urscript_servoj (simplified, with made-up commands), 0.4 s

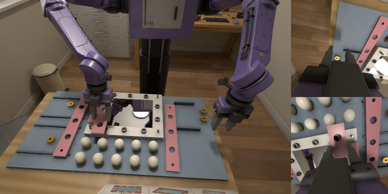R joints 117 43 39 100 -70 -58 69, 551 -263 908, 21 -2 -98, -7 -100 0, 47. L joints 117 5 21 63 -6 -68 33, 628 178 950, 0 0 -100, -7 -100 0, 40. Torso joints 790. Base. Camera 942 -108 1398, -71 3 -70, 2 100 3
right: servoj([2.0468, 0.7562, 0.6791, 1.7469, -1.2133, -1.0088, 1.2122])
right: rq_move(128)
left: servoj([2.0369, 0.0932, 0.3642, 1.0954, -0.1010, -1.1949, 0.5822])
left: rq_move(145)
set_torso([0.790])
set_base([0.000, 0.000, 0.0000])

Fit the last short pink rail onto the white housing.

right: servoj([2.0315, 0.4981, 0.7479, 1.8032, -1.2158, -1.0048, 1.5165])
right: rq_move(152)
left: servoj([2.0375, 0.0940, 0.3640, 1.0975, -0.1023, -1.1916, 0.5811])
set_base([0.000, 0.000, 0.0003])
